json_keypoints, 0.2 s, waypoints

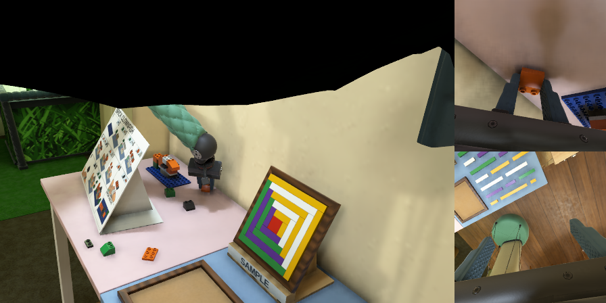R 599 -435 617, 0 0 -100, 0 -100 0, 110. L 836 551 24, 21 38 -90, -87 49 0, 30. Base. Camera 423 -633 672, 35 86 -38, 93 -35 6
{"right": {"points": [599.7, -435.0, 737.2, 599.4, -369.9, 617.3, 599.4, -499.9, 617.1]}, "left": {"points": [810.5, 505.0, 132.0, 813.5, 563.3, 24.1, 857.5, 538.8, 23.9]}, "base": [0.0, 0.0, 0.000]}

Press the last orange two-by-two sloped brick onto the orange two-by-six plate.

{"right": {"points": [599.6, -435.2, 737.2, 599.4, -370.1, 617.2, 599.4, -500.1, 617.1]}, "left": {"points": [804.8, 515.3, 158.4, 811.9, 571.2, 50.6, 847.5, 551.7, 50.5]}, "base": [0.0, 0.1, 0.001]}
